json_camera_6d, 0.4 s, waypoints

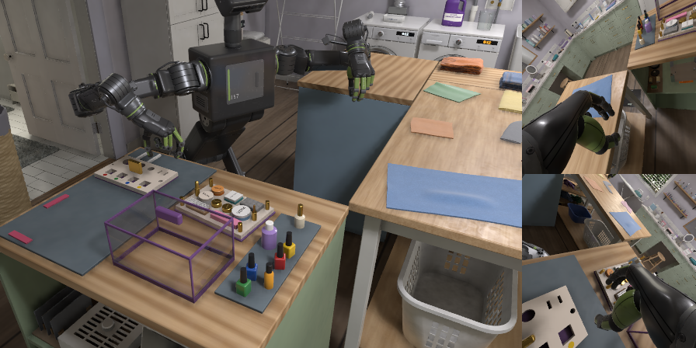R -280 -60 1220, -1 87 50, 100 -1 3, 61, tips 15 9 124, 23 85 125, 6 84 125, -10 40 66, -22 40 59. L 320 -270 1459, -1 87 49, -18 -49 85, 32, tips 15 -23 124, 24 -70 125, 7 -70 125, -10 -41 66, -21 -39 60. Base. Camera 698, 1 -87 -50
{"right": {"position": [-0.280, -0.060, 1.220], "rotation": [-0.028, -0.499, 0.866, 1.000, -0.007, 0.028], "gripper": 0.061, "thumb": [0.015, 0.009, 0.124], "index": [0.023, 0.085, 0.125], "middle": [0.006, 0.084, 0.125], "ring": [-0.010, 0.040, 0.066], "little": [-0.022, 0.040, 0.059]}, "left": {"position": [0.320, -0.270, 1.459], "rotation": [-0.984, 0.084, -0.159, -0.180, -0.487, 0.855], "gripper": 0.032, "thumb": [0.015, -0.023, 0.124], "index": [0.024, -0.070, 0.125], "middle": [0.007, -0.070, 0.125], "ring": [-0.010, -0.041, 0.066], "little": [-0.021, -0.039, 0.060]}, "base": [0.000, 0.000, 0.000]}

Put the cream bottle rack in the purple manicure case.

{"right": {"position": [-0.320, -0.073, 1.245], "rotation": [-0.366, -0.469, 0.804, 0.930, -0.174, 0.323], "gripper": 0.048, "thumb": [0.015, 0.017, 0.124], "index": [0.023, 0.079, 0.125], "middle": [0.006, 0.078, 0.125], "ring": [-0.010, 0.040, 0.066], "little": [-0.021, 0.040, 0.058]}, "left": {"position": [0.320, -0.270, 1.459], "rotation": [-0.984, 0.083, -0.160, -0.180, -0.488, 0.854], "gripper": 0.032, "thumb": [0.015, -0.023, 0.124], "index": [0.024, -0.070, 0.125], "middle": [0.007, -0.070, 0.125], "ring": [-0.010, -0.041, 0.066], "little": [-0.021, -0.039, 0.060]}, "base": [0.000, 0.000, 0.000]}
